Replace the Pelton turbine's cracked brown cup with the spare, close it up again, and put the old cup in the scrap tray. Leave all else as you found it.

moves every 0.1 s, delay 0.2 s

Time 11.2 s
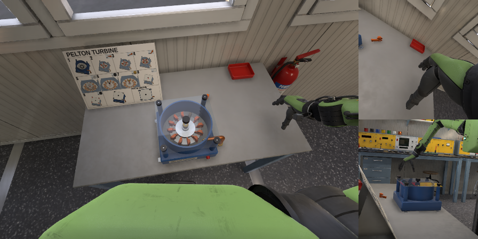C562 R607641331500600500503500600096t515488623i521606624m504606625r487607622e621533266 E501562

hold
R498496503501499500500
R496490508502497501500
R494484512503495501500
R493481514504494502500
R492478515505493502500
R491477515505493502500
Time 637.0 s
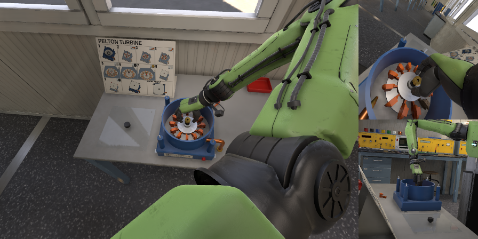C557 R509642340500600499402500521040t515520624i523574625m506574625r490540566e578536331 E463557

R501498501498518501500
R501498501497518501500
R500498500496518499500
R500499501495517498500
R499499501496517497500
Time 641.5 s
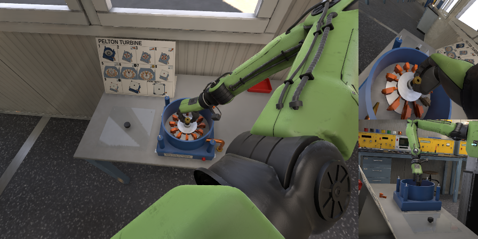C557 R509642340500600500402500520018t515530624i524562625m506563625r490542556e578535331 E463557

R500499499502482498500t502519494
R500499499503482497500
R500499499503482497500t501515495m500493497
R500498499503482497500t501512497i498492498m500494498
R499498499502482497500
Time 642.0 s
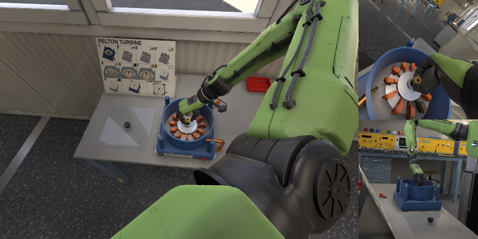C557 R510641339502600503401503486017t515530624i525562626m506563625r490543555e569530335 E463557

R499498499502483498500t501514496i498490497m500493497
R499499499502483498500t502517495i498489496m500491496
R499498499501483498500t502519494i498489496
R499498500501484498500
R499498500501485498500
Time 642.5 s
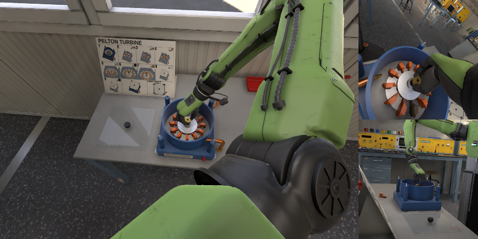C557 R510641339505600508409507459018t515530624i524562626m506563625r490543555e561527338 E463557

R498498499500485498500
R498498499500486498500
R498498500499486499500
R499498500499490499500
R499498500500495499500
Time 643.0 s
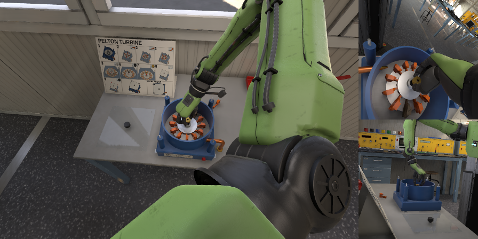C557 R510641339505599509426510433018t516530624i524562626m506563625r490543555e549524341 E463557

R499498499
hold
hold
Rt500510497i499494498m500496498
Rt501500500i500500501m500499500
Rt500499500i500502500m500501500
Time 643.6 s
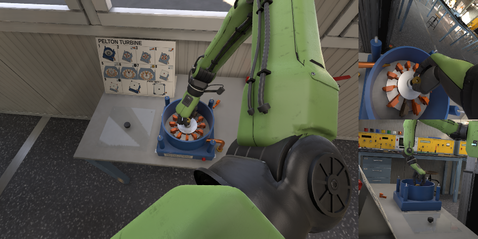C557 R510641339505599509431510428018t516529624i525562626m506563625r490543555e547524341 E463557

Rt500498500i500503500m500503500
Rt500497499i500504499m500504499
Rt500493500i500509500m500508500r500499503
Rt499491500i499509500m500508500r500498506
Rt499494501r500497506
Rt500498500r500499506
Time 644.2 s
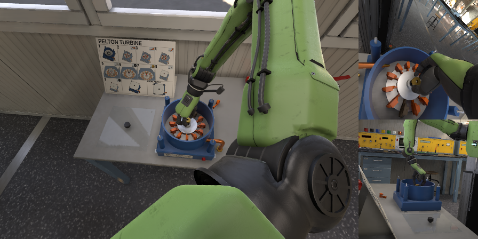C557 R510641339505599509431511428032t516523624i525570626m506570625r490542557e547524341 E463557

Rr500500505
R500500500500503500500t500501500
R500500500501508501500r500500502
R500500500501512501500
R500500500500514501500
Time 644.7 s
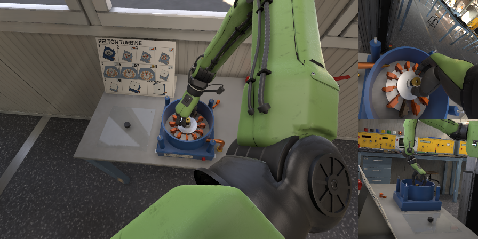C557 R510641339506599509429511430040t515519625i524574626m506574625r490540565e549524341 E463557

R500500500500515502500
R500500500500515502500
R501500500500516502500
R501500500499516502500
R500500500498516502500
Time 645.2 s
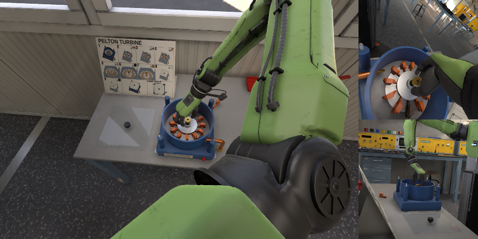C557 R510640339505600508413509451040t515520625i524574626m506574625r490540566e559526339 E463557

R500501500498517503500
R500501500498518503500
R501500500498518503500
R500500501497518502500
R500501501497518502500
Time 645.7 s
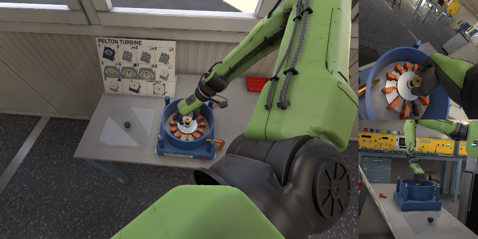C557 R509641339503600504402503481040t515520625i524574626m506574625r490540566e570530335 E463557

R499502501498518502500
R500501500498518502500
R500501500499518501500
R500501499502518499500
R500500499502519499500
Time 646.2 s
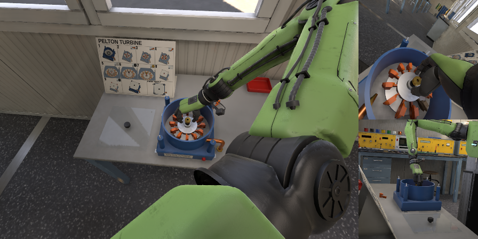C557 R509641340499600499401500514040t515520625i524574626m506574625r490540566e578535331 E463557

R500499499500519500500
R500498500498518500500
R500498501497518500500
R500499501496517500500
R500499501496517498500
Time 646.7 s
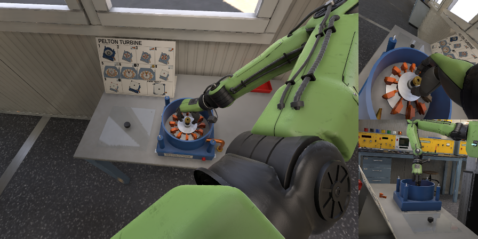C557 R509641340500600498411501546040t515520625i524574626m506574625r490540566e580537330 E463557

R500500501496517496500
R499500500497517495500
R498500500499516495500
R498500499501516496500
R499501499502515497500
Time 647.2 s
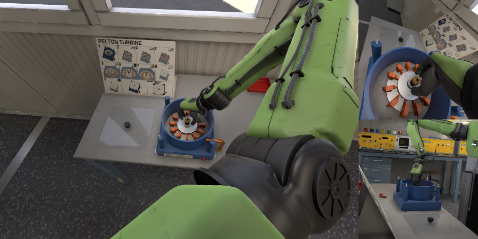C557 R509641340504600492431508572040t515520625i524574626m506574625r490540566e567530336 E463557

R500501499503515498500
R500500500504514500500
R499500499504513501500
R500500499503510501500
hold
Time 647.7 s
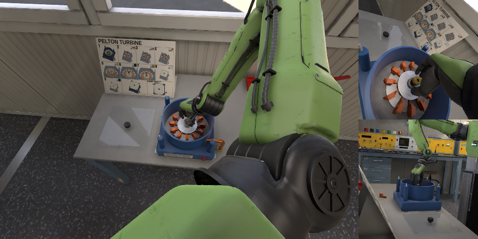C557 R509641340505600495453506588040t515520625i524574626m506574625r490540566e549528342 E463557

hold
R500500500500500500500
Rt500506500i500494500m500496501
hold
Rt500506500i500493500m500495500
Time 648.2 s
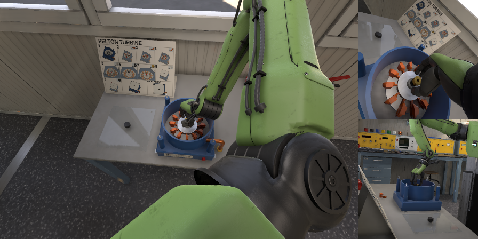C557 R509641340503600497459504591040t515520625i524574626m506574625r490540566e547528342 E463557

Rt500505500i500493500m500494500
Rt500505500i500493500m500494500
Rt500505500i500493500m500494500
Rt499500500i500493500m500494500
R500500500t500504499i499496499m500497499
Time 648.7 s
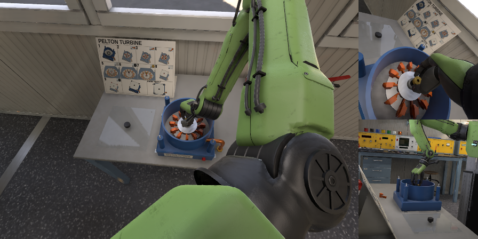C557 R509641340503600497459504591021t515528625i524563626m506565626r490540566e547528342 E463557

Rt501513496i499493497m500495497r500500498
Rt502522493i498491496m500492496r500500497
R500500500499497499500t502523492i498489496m500491496
R500500500498492499500i498488496m500490496r500500497
R500499500497489499500r500500497
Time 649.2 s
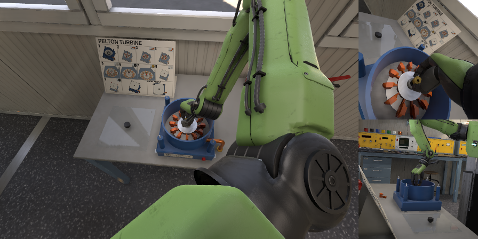C557 R509641340504600496457505590017t516530624i524561626m506563625r490540563e547528342 E463557

R500499501496486500500
R500499501496485501500i497488496r500500497
R501499500497485502500
R501499500499484503500
R501499499500484505500r500501498
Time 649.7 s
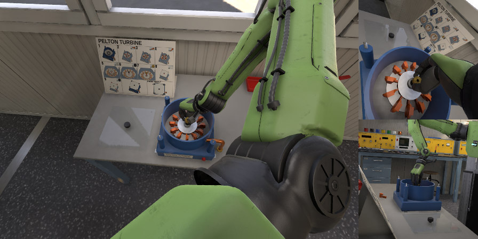C557 R509641340505600492437510577017t516530624i525562626m507563625r490540559e563529338 E463557

R501499499502483505500
R500499499504483504500
R499499499505483503500t500521493i497486495r500501499
R499500499504482501500
R499501499504482500500
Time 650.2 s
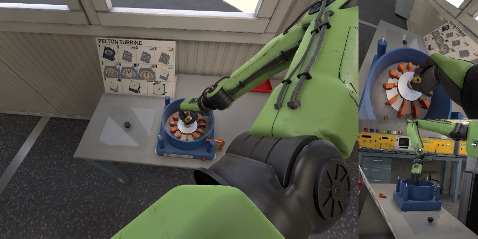C557 R509641340500600496418502557017t517531624i524562626m507563625r490541557e578536331 E463557

R499501499503481499500
R499501500501481500500
R500501501498482501500
R501501501498482501500
R501500500500481500500
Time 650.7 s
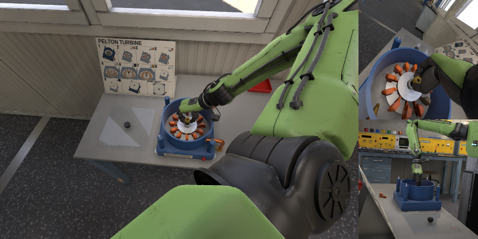C557 R509642340500600500403500523017t515530624i524561626m506563625r490542556e579536331 E463557

R500499500501482499500
R500499500502482498500
R500499499503482497500
R499499499503482497500
R499499500503482497500
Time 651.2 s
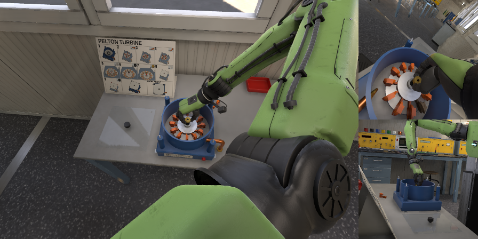C557 R509641339502600502401502489017t515530624i524561626m506563625r490542556e572531334 E463557

R500499500502482497500
R499499500502483497500
R499499500502484498500
R499499500501484498500
R499499500500484498500t503522493i498488496r500501499
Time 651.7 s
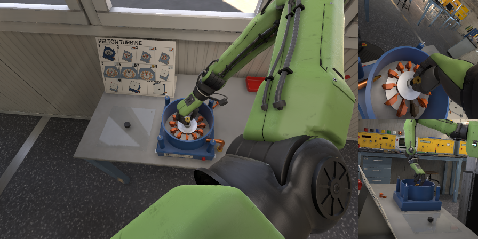C557 R510641339505600508409508459017t515530624i524561626m506563625r490542556e561527338 E463557

R499499500500484498500
R499499500500485499500
R499500500500486499500
R499500500499487499500
R499499500499490499500
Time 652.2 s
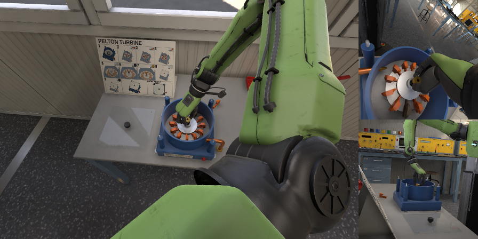C557 R510640339505599510425510435017t516530624i525561626m507563625r490543555e550524341 E463557

hold
hold
R500500500500500500500
hold
hold
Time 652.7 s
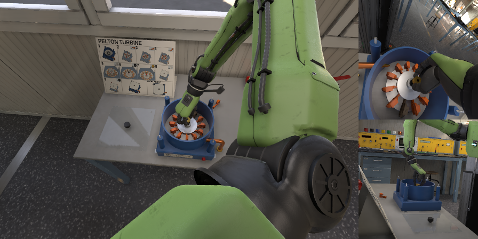C557 R510640339505599509431510428017t516530624i525561626m507563625r490543555e547523341 E463557

R499497500
R499491500e499491500
R499482500e500483500
R500476499e501477500
R500474499e501476500
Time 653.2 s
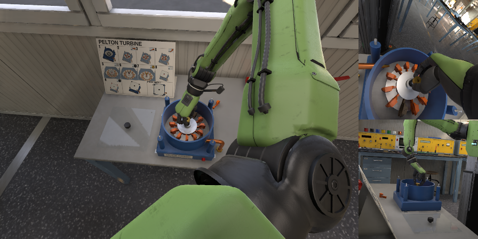C557 R509640339505599509431510428017t516530624i525561626m507563625r490543555e547523341 E463557

R501476499t502518494i497489496m499492497e500477500
R501482500t502515496i498491497m499493498e499480500
R501490500
Rt502515495m500493497
Rt502516495
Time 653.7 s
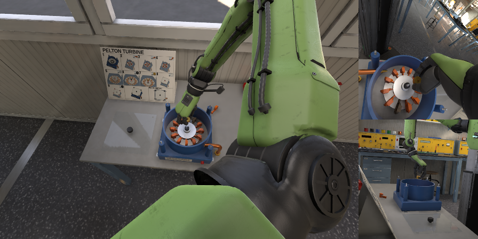C557 R510640339505599509431510428017t516530625i524561626m506563626r490543555e547524341 E463557

hold
hold
R501499500499500500500
R503499501497501500500
R507498502494501501500
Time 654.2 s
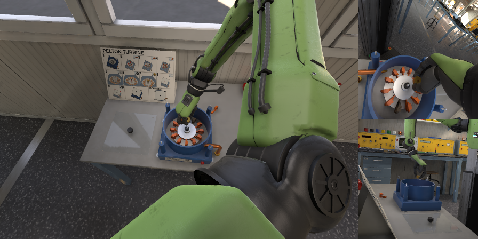C557 R510640339505599509431510428017t516530624i525561626m506563625r490543555e547524341 E463557

R510496503492502501500
R514493505490503502500
R518491507488505503500
R525491511487507504500
R532492513488509504500t502517495i498490496
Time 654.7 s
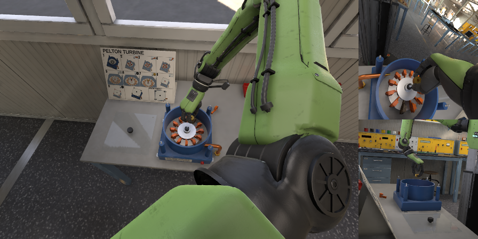C557 R516637341502600493427496431017t516530624i525561626m506563625r490543555e554527341 E463557

R537495515490511505500t502519494i497489496m500492497
R540498515492513505500t502521493i497488496m500491496
R541502513495515504500t503522493
R540506510497516503500i498487496
R539512507499516502500
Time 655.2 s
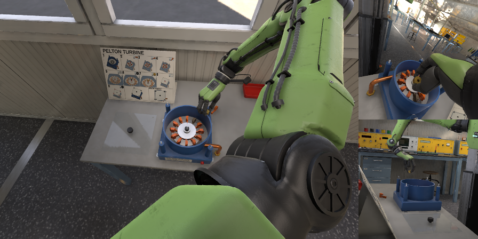C557 R535635347489597477416479451017t516530624i524561626m506562625r490543555e572537335 E463557

R537516504501516501500
R535519502502516500500
R533521500502516500500
R531523497503516499500
R530526495503517498500
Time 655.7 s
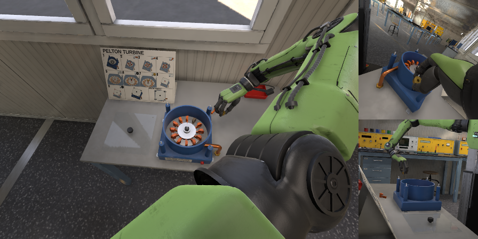C557 R552642349480596482406476475017t516530624i525561626m506562625r490543555e585545326 E463557

R528527492503517496500
R526529490503516496500
R524530487503515495500
R523531485502515494500
R521531483502516493500
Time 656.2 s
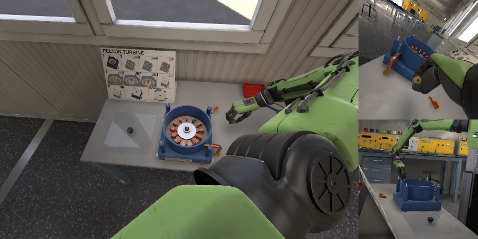C557 R568658345482598494402482505017t516530624i525561626m506562625r490543555e599557311 E463557

R519531481502516493500
R515529479501514493500
R513527478501513493500t501521492i497487495
R510522481500511493500
R507517484500509494500
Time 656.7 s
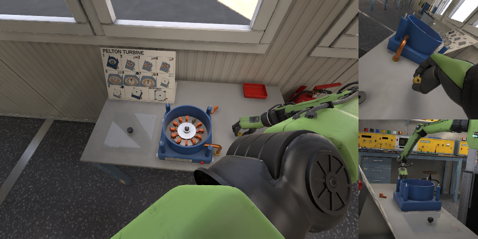C557 R578674335493600500405494531017t516530624i525561626m506562625r490543555e606564297 E463557

R504511489500506496500
R503507492500504497500
R501503496
hold
R500500500
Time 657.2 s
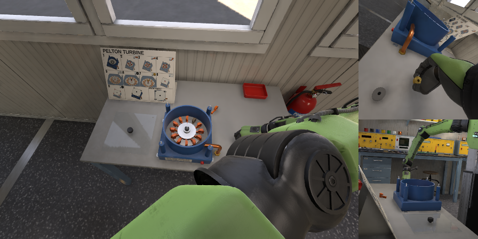C557 R580680330500600500409500541017t515530624i524560626m506563625r490543555e607567292 E463557

hold
Rt503522493
R500504500e500505501
R500511500e500512501
R500515500e500516501
R500513501e500513501
hold
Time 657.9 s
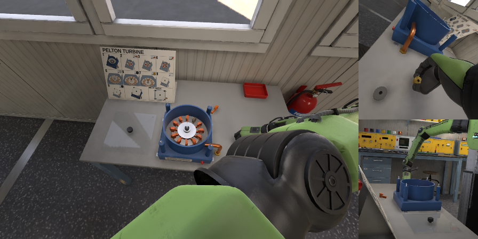C557 R580680330500600500409500541017t515530624i524560626m506563625r490543555e608568292 E463557

hold
hold
hold
Rt501515496i498493498m500494498
Rt500503499i500498499m500498499
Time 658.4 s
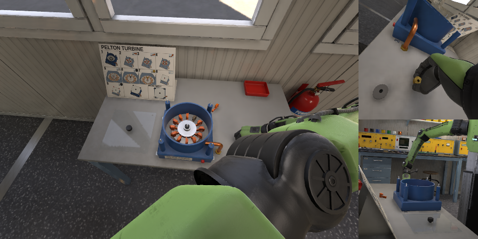C557 R580680330500600500409500541017t515530624i524560625m506562625r490543555e607567292 E463557

Rt500499500i500501500m500501500
Rt500498500i500502500m500502500
Rt500497500i500503500m500503500
Rt500495500i500507500m500505500r500499501
Rt500489500i500516500m500512500r500499505
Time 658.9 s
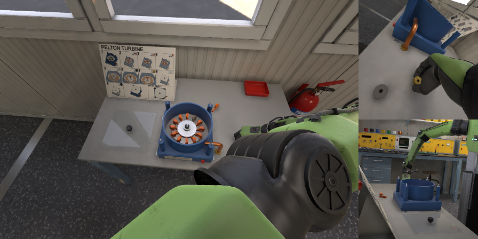C557 R580680330500600500409500541022t515527624i524563626m506565625r490543555e607567292 E463557

Rt500491500i499512500m500510500r500499505
Rt500495500i499508500r500499505
Rr500499505
Ri500499500r500499505
Ri500499500r500499504
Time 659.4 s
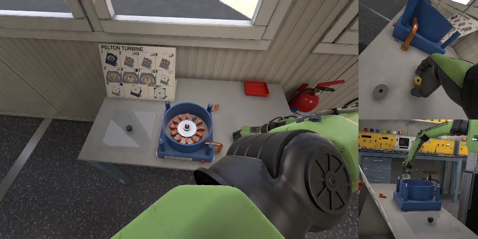C557 R580680330500600500409500541044t514517624i523577626m506576625r490541562e607567292 E463557

hold
hold
R500499499
R500494499e500494500
R500487500e500487500
R499484500e500484500
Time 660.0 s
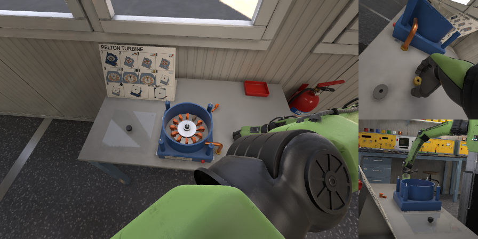C557 R580680330500600500409500541044t514517624i524576626m506576625r490540566e607567292 E463557

R499487500e500487500
hold
hold
hold
hold
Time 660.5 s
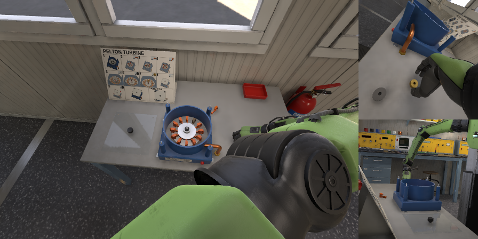C557 R580680330500600500409500541044t514517624i524576626m506576625r490540566e608567292 E463557

hold
R499496502499499501500
R498493505498497502500
R496488510497495503500
R493483514496493503500
R490476519494491504500
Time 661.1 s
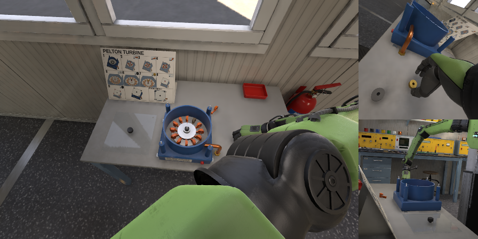C557 R580678331499600498408499539044t515517624i524576626m506576625r490540566e606565295 E463557

R488471521493489506500
R483468521492488506500
R479467520492488506500
R475466518491488505500
R472466515491488504500
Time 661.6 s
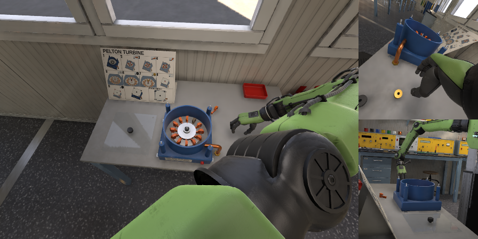C557 R573664341491599485402494521044t515517624i524576626m506576625r490540566e599556311 E463557

R469467513492488504500
R467468511492488503500
R465470509493489502500
R471478506495492501500
R485489502497496500500
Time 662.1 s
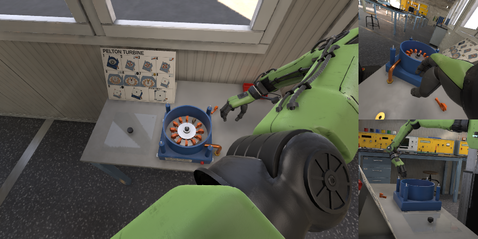C557 R559648347489595470401490503044t515517624i524576626m506576625r490540566e589549323 E463557

hold
hold
hold
R497497500500500501500
R493493501499500502500
